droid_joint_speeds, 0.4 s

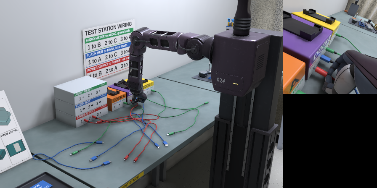R joints 0 94 -98 85 71 -30 -153, -63 -622 861, 3 -38 -92, -100 2 -3, 0, tips 14 30 90, 16 42 92, 5 38 53, -9 36 47, -19 35 43. Torso joints 771. Base. Camera 1345 552 1642, -73 -58 -37, -63 78 1

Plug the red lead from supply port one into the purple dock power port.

[0.00, 0.02, 0.00, -0.01, 0.05, 0.01, -0.06, 1.00, 0.000, 0.003, -0.002, 0.000, -0.002, -0.002, 0.000, 0.000, 0.000, 0.000, 0.000, 0.000, 0.000, 0.000, 0.000, 0.000, 0.000, 0.000, 0.000]
